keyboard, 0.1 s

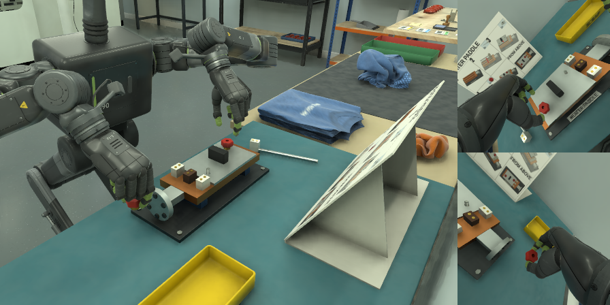R -162 411 529, 0 100 1, 90 0 -43, 13, tips 15 27 124, 15 64 125, 6 45 62, -10 42 56, -22 42 51. L 6 393 806, 0 100 0, -64 0 77, 32, tips 15 -14 124, 15 -79 125, 6 -44 74, -10 -41 66, -21 -39 60. Base. Camera 1375, 1 50 86, 100 -2 0

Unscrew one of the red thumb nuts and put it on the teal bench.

R> f22 s1 x13
